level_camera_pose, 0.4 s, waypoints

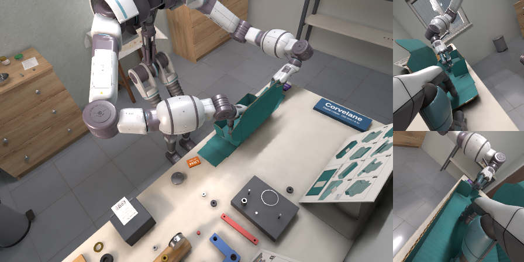R 119 886 740, 11 99 -9, 70 -2 71, 108, tips 17 -6 153, 28 121 155, 6 123 155. L 336 893 959, -17 97 -17, 68 24 69, 22, tips 24 -29 133, 25 -88 135, 9 -54 93. Base. Camera 907, -8 77 63, 99 10 0
R530722435511599491570498571108t500500500i500500500m500500500 L584723490483597483568524569022t500500500i500500500m500500500 B500500500

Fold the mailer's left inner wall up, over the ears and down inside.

R529726435510599491570500571110t504499500i503503500 L583725488482597482568526569022t500499500
